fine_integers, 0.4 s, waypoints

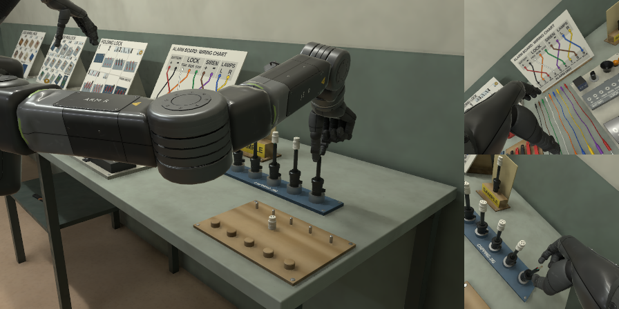R 584 -437 919, 1 10 -100, 96 29 4, 13, tips 15 27 124, 15 67 126, 7 44 74, -10 40 66, -21 39 59. L 439 361 1104, 0 0 -100, -100 0 0, 96, tips 15 12 123, 21 -106 124, 4 -106 125, -13 -107 122, -28 -104 102. Base. Camera -113 -926 1197, 64 70 -32, 74 -68 0
58355,-43657,91863,-18427,-24758,-1294,1284,1518,2739,12399,1549,6685,12569,652,4360,7415,-988,4048,6606,-2122,3924,5935,43877,36081,110418,22212,-22207,-37,9600,1504,1197,12309,2111,-10566,12424,399,-10620,12530,-1255,-10690,12154,-2814,-10437,10222,0,0,0

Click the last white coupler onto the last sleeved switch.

55250,-43864,95094,-18580,-24979,-926,1275,1512,2736,12399,1540,6665,12564,643,4316,7353,-991,4054,6623,-2095,3921,5930,43874,36101,110414,22208,-22203,-31,9600,1504,1197,12309,2111,-10565,12424,399,-10619,12530,-1256,-10690,12154,-2815,-10437,10222,4,6,3
